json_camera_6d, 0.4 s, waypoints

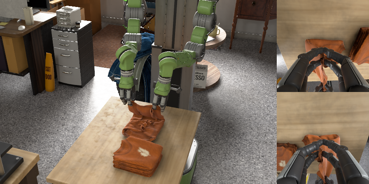R -50 51 1678, 4 90 44, 33 -43 84, 0, tips 18 -5 147, 18 4 148, -18 2 147, -18 -14 147. L 103 78 1635, -12 86 49, -32 43 -84, 0, tips 19 5 146, 18 -4 147, -18 -7 145, -18 9 145. Base. Camera 1024, 1 -86 -50
{"right": {"position": [-0.050, 0.051, 1.678], "rotation": [-0.942, -0.114, 0.316, 0.334, -0.428, 0.840], "gripper": 0.000, "thumb": [0.018, -0.005, 0.147], "index": [0.018, 0.004, 0.148], "middle": [-0.018, 0.002, 0.147], "ring": [-0.018, -0.014, 0.147]}, "left": {"position": [0.103, 0.078, 1.635], "rotation": [0.938, 0.261, -0.228, -0.324, 0.431, -0.842], "gripper": 0.000, "thumb": [0.019, 0.005, 0.146], "index": [0.018, -0.004, 0.147], "middle": [-0.018, -0.007, 0.145], "ring": [-0.018, 0.009, 0.145]}, "base": [0.000, 0.000, 0.000]}

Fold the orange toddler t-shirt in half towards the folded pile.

{"right": {"position": [-0.064, 0.107, 1.660], "rotation": [-0.941, -0.111, 0.319, 0.333, -0.458, 0.824], "gripper": 0.000, "thumb": [0.018, 0.023, 0.129], "index": [0.018, -0.035, 0.118], "middle": [-0.018, -0.035, 0.119], "ring": [-0.018, 0.026, 0.122]}, "left": {"position": [0.089, 0.133, 1.618], "rotation": [0.938, 0.261, -0.227, -0.328, 0.461, -0.824], "gripper": 0.000, "thumb": [0.019, -0.021, 0.130], "index": [0.018, 0.035, 0.118], "middle": [-0.018, 0.024, 0.124], "ring": [-0.018, -0.022, 0.125]}, "base": [-0.001, 0.000, 0.000]}
